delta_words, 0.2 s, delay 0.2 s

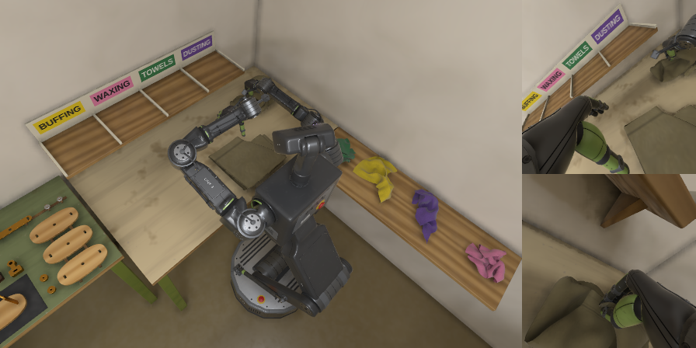R 18 1237 1306, -8 99 15, -46 -17 87, 0, tips 15 36 124, 21 49 125, 5 49 126, -13 47 122, -28 87 110. L -43 1020 893, 0 100 0, 71 0 -71, 96, tips 15 12 123, 21 -106 124, 4 -106 125, -13 -107 122, -28 -104 102. Base. Camera 1318, 6 84 54, 100 -7 0

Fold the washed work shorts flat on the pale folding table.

R right 15 up 49 near 24 tipaway 2 ccw 3 tipleft 1t505539479i497480490m500487493r500500500l500500500 L right 0
